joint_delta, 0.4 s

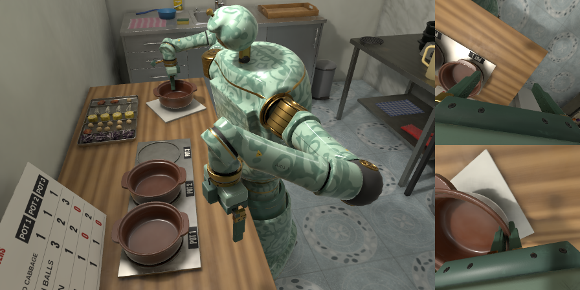R joints 96 131 -95 112 -117 96 -38, 169 -612 77, 0 3 -100, -19 -98 -3, 8. L joints 137 81 -101 113 159 -141 88, 400 420 254, 0 0 -100, 0 100 0, 110. Torso joints 242. Base. Camera 612 823 794, -35 -72 -60, -89 45 -1

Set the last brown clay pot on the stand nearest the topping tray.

R494498558563499560548492 L500501500500500499499500 B500500500
